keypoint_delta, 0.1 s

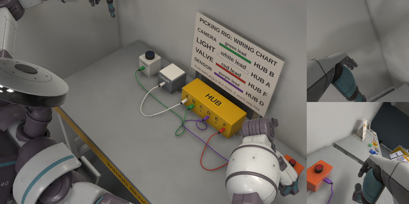R 423 1087 588, 1 100 1, 66 0 -75, 12, tips 23 36 133, 26 81 135, 9 55 90. L -243 933 1465, 1 100 1, 66 0 -75, 119, tips 22 14 152, 30 -130 154, 6 -130 154. Base. Camera 1209, 0 74 67, 100 0 0

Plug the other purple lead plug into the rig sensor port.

R474472466493500500504500498t500500500i500500500m500500502 L500500500499500500499500500i500500500m500500500 B500500500
